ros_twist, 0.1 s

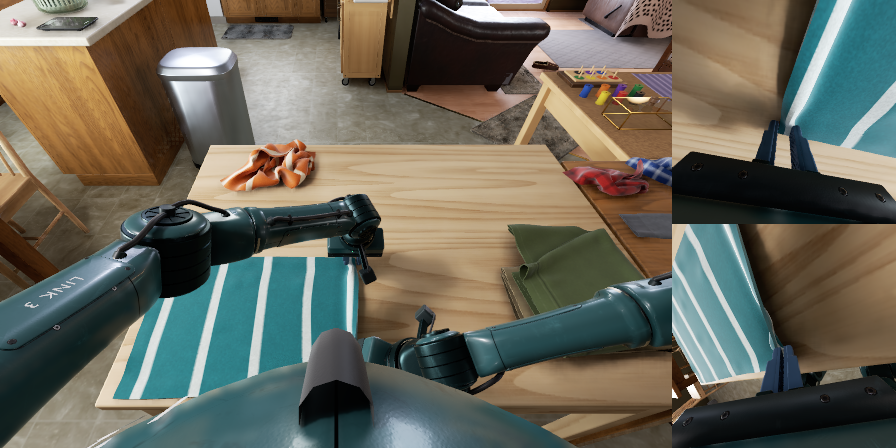R 293 -44 836, 23 42 -88, -19 -86 -47, 3. L 542 -38 817, 26 0 -97, 0 100 0, 17. Base. Head 0 48. Camera 108 0 1420, 67 0 -74, 0 -100 0

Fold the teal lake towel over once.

right_twist: {linear: {x: 0.000, y: 0.000, z: 0.000}, angular: {x: 0.00, y: 0.00, z: 0.00}}
right_gripper: {position: 0.000}
left_twist: {linear: {x: -0.003, y: 0.007, z: 0.000}, angular: {x: 0.00, y: 0.01, z: -0.05}}
left_gripper: {position: 0.013}
cmd_vel: {linear: {x: 0.000, y: 0.000}, angular: {z: 0.00}}
head: {pan: 0.00, tilt: 0.00}
